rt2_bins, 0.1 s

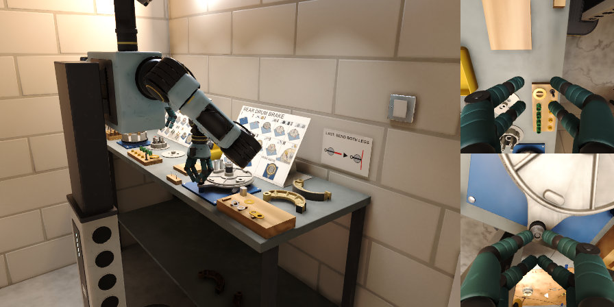R 265 -40 72, -9 -5 -99, 46 -89 0, 10, tips 18 -12 131, 19 14 131, -19 7 129, -19 -7 129. L 303 335 200, 0 0 -100, -100 -2 0, 32, tips 19 24 131, 19 -24 131, -19 -24 131, -19 23 131. Base. Camera -319 -1090 527, 55 79 -29, 82 -57 0

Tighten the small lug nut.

0 129 127 128 129 129 148 228 128 125 128 128 129 128 128 129 128 128 126 128 128 128 128 128 128 128 183 128 128 128 128 128 128 128 128 128 128 128 128 128 128 128
